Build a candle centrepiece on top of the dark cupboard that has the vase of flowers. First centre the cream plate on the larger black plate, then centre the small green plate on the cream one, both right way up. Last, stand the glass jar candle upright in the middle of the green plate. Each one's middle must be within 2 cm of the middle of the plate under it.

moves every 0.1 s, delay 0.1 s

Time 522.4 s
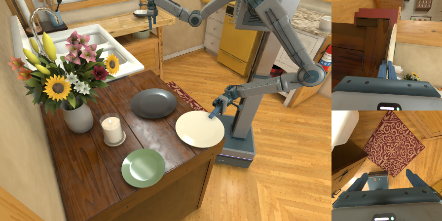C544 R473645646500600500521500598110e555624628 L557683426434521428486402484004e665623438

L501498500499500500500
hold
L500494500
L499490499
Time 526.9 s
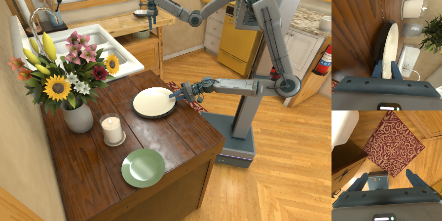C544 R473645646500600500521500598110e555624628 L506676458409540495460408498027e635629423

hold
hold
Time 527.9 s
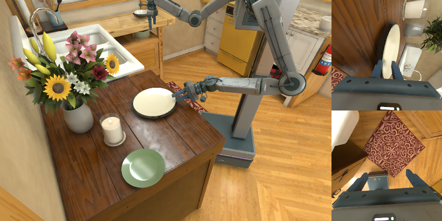C544 R473645645500600500521500598110e555624628 L512675458410543495458409498027e637623419

L519482476498489502500
L508481464498484502527
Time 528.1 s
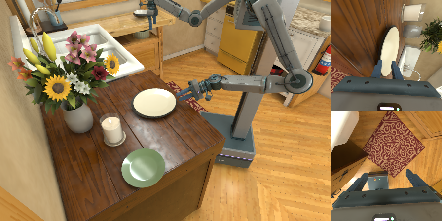C544 R473645646500600500521500598110e555624628 L519672456410542491458409497037e639615414

L496483453498481502500
L487485446498479503513
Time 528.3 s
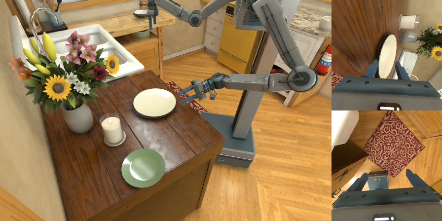C544 R473645646500600500521500598110e555624628 L520668449411541482459409494053e636610409

L481488441497479503500
L477490439497479503507
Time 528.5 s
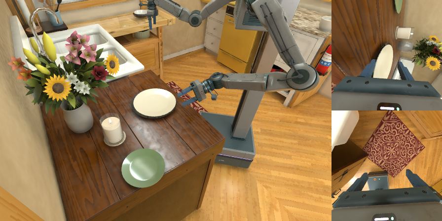C544 R473645646500600500521500598110e555624628 L517666439413539470462408490066e629606405

L475493439497479503500
L474494439498480504500
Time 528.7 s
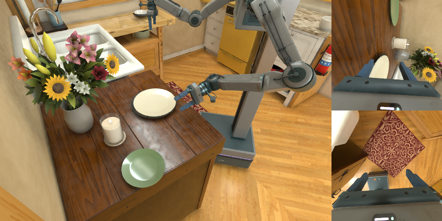C544 R473645645500600500521500598110e555624628 L512665428417537459465407487073e623604403

L475497438498480504500
L476499438499481503500
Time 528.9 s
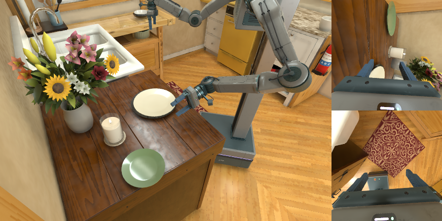C544 R473645645500600500521500598110e555624628 L509664419421535451468407484073e621604403

L477504438499481502500
L478507440499482502505
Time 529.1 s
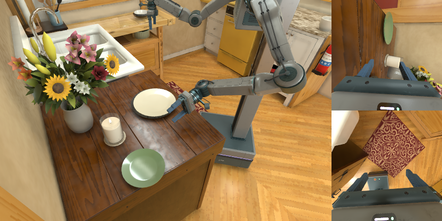C544 R473645646500600500521500598110e555624628 L504665408426533441472406482073e617605403

L479511442500482502500
L482514447500483502500
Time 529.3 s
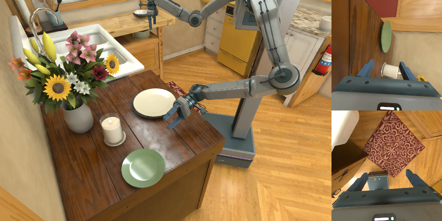C544 R473645645500600500521500598110e555624628 L499666394435532431476405479073e612611405

L486513459500487502500
L491510472501491501497
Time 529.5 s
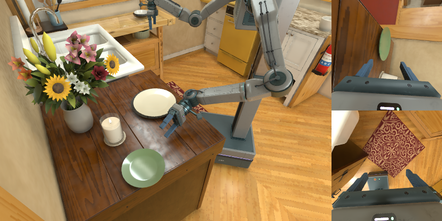C544 R473645645500600500521500598110e555624628 L496669384442531425480405476078e609616409

L496505486
L499501495500498500500
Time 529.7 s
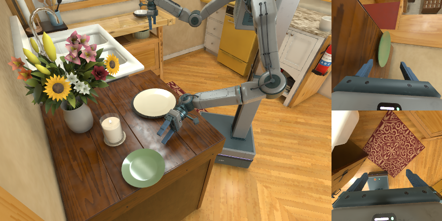C544 R473645645500600500521500598110e555624628 L494671380445531422482405475078e607618410

L501499499500499500507
hold
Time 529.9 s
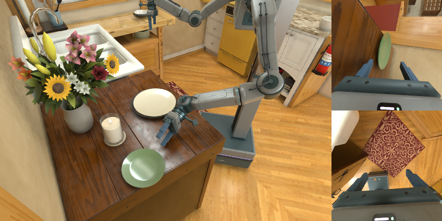C544 R473645646500600500521500598110e555624628 L494671379446531422482405475075e607619411

hold
hold
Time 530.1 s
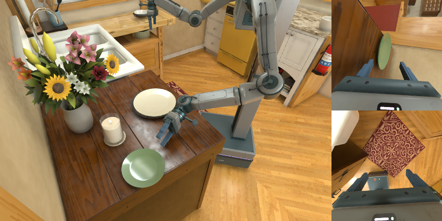C544 R473645646500600500521500598110e555624628 L494671379446531422482405475075e607619411

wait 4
L502498501
L502497501
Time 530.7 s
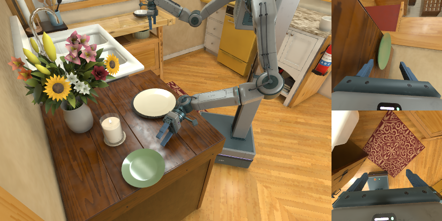C544 R473645646500600500521500598110e555624628 L494671379446531422482405475075e606619411

L502497501
hold
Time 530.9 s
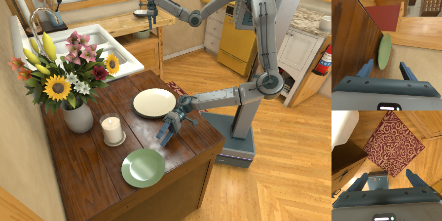C544 R473645646500600500521500598110e555624628 L494671379446531422482405475075e607619410

hold
L499501498
L496504495
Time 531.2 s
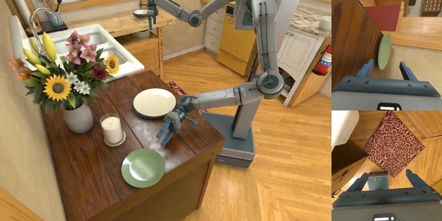C544 R473645645500600500521500598110e555624628 L494671379446531422482405474075e607618410

L493507490
L491508487
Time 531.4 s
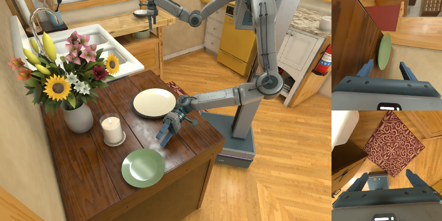C544 R473645646500600500521500598110e555624628 L493672378446531422482405475075e605620412

L489505485
L489502484
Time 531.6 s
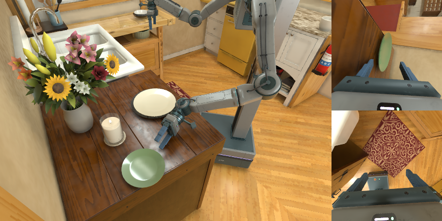C544 R473645646500600500521500598110e555624628 L491674375446531422482405475075e604622413

L488501482
L488501482
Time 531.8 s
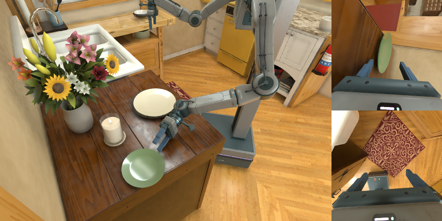C544 R473645646500600500521500598110e555624628 L489674373446531422482405474075e603622413

L489501484
L492500488
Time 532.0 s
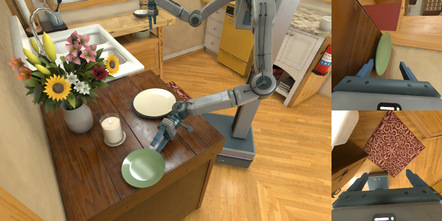C544 R473645646500600500521500598110e555624628 L487674370446532422482405474075e600622414

L495500492
L498500495499500501460
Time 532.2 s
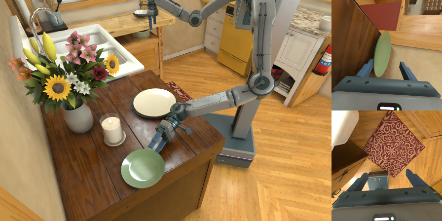C544 R473645646500600500521500598110e555624628 L486674368446532422482405474075e599623414

L499500497499500501460
L500500498499500501460
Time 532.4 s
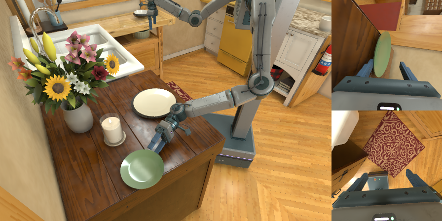C544 R473645646500600500521500598110e555624628 L485674367446531422482405474075e599623414

hold
L500500498499500500460
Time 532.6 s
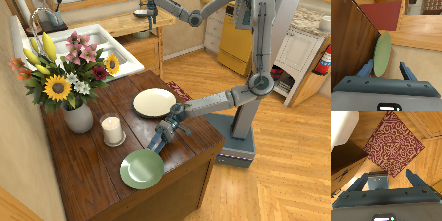C544 R473645646500600500521500598110e555624628 L485674367446531422482405474063e599623414

L500498500500500500460
L502497502500500500465
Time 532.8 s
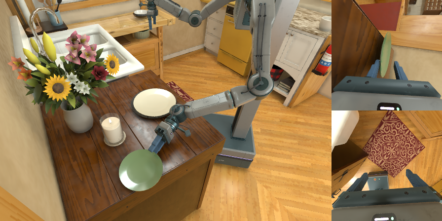C544 R473645645500600500521500598110e555624628 L485675366446531422482405475027e599623414

L502496502
hold
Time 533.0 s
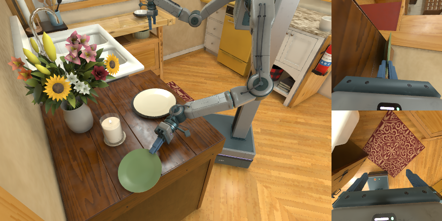C544 R473645645500600500521500598110e555624628 L485675367446532422482405474005e599623414

hold
L501496501
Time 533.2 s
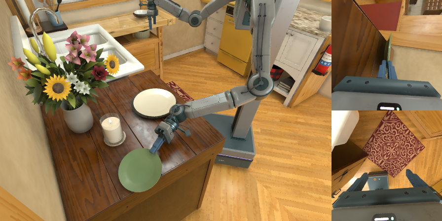C544 R473645646500600500521500598110e555624628 L485675367446532422482405474005e599623414

L500490499
L500484498
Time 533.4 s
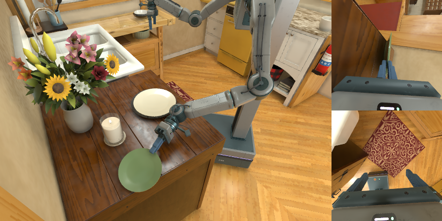C544 R473645645500600500521500598110e555624628 L485675367446532422481405474005e599622413

L499479497
L499479498
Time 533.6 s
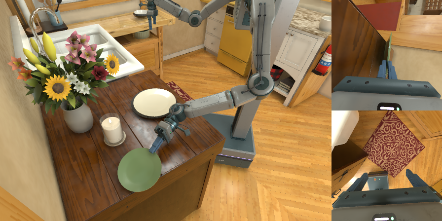C544 R473645645500600500521500598110e555624628 L484672366446532422482405474005e599620412

L500484498498500501500
hold
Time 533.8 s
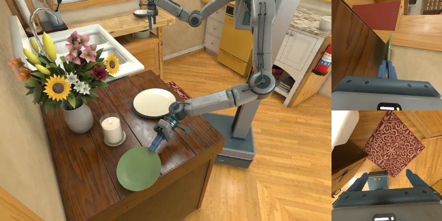C544 R473645645500600500521500598110e555624628 L484669365446532422481405474005e598617410

L501495501
L501496501
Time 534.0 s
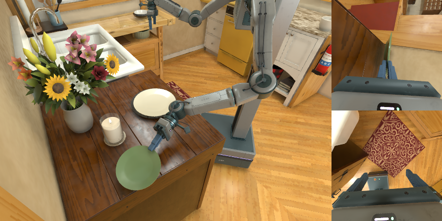C544 R473645645500600500521500598110e555624628 L484668365446531422482405475005e598617410

hold
hold
hold
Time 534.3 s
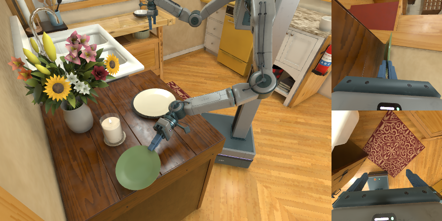C544 R473645645500600500521500598110e555624628 L484668365446531422482405475005e598617410

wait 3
L504496509499502501500
L506496519499504501500
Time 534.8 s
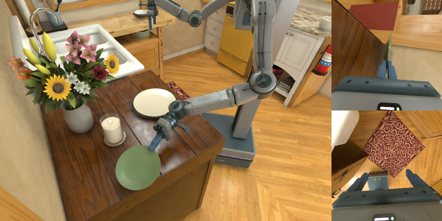C544 R473645645500600500521500598110e555624628 L484668366446531422482405475005e599617410

L511495535499508500500
L514495548499512500500
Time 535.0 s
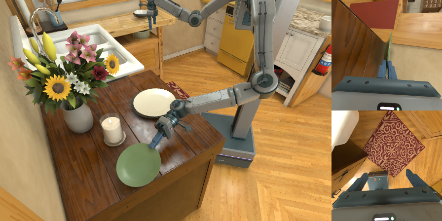C544 R473645645500600500521500598110e555624628 L485668369443531423481405476005e600617409

L517495558499515500500
L518494563499516500500
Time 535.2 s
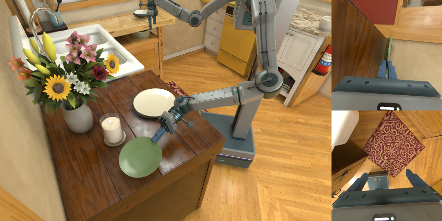C544 R473645645500600500521500598110e555624628 L487667378438531428479405478005e603615408

L518493565499516500500
L518493565499516500500
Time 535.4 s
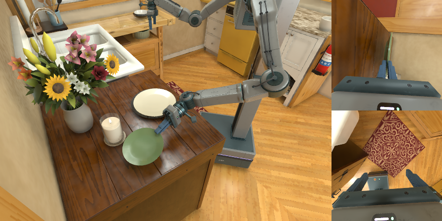C544 R473645646500600500521500598110e555624628 L491666393429531437476405481005e610612406

L517493565499517500500
L515492566500518500500
